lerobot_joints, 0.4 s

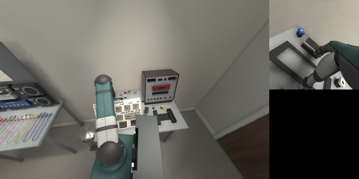R joints 73 61 92 -11 5, 257 -590 54, 5 1 -100, 23 -97 0, 94, tips 15 -8 124, 21 101 125, 4 101 126. Torso joints 707. Base. Head -86 45. Camera -55 92 902, 4 -71 -70, -100 -6 0
{"j1.pos": 73.2, "j2.pos": 61.1, "j3.pos": 92.4, "j4.pos": -10.8, "j5.pos": 4.7, "grip.pos": 98, "thumb_x.pos": 15.3, "thumb_y.pos": -7.7, "thumb_z.pos": 124.4, "index_x.pos": 21.1, "index_y.pos": 101.3, "index_z.pos": 125.4, "middle_x.pos": 4.2, "middle_y.pos": 101.5, "middle_z.pos": 125.6, "t1.pos": 706.9, "forward.pos": 0.0, "left.pos": 0.0, "turn_left.pos": 0.0, "pan.pos": -86.5, "tilt.pos": 44.5}

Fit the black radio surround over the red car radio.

{"j1.pos": 73.2, "j2.pos": 64.7, "j3.pos": 90.2, "j4.pos": -12.2, "j5.pos": 4.7, "grip.pos": 98, "thumb_x.pos": 15.3, "thumb_y.pos": -7.8, "thumb_z.pos": 124.6, "index_x.pos": 21.1, "index_y.pos": 102.2, "index_z.pos": 125.6, "middle_x.pos": 4.2, "middle_y.pos": 101.3, "middle_z.pos": 125.6, "t1.pos": 706.9, "forward.pos": 0.0, "left.pos": 0.0, "turn_left.pos": 0.0, "pan.pos": -86.4, "tilt.pos": 44.5}
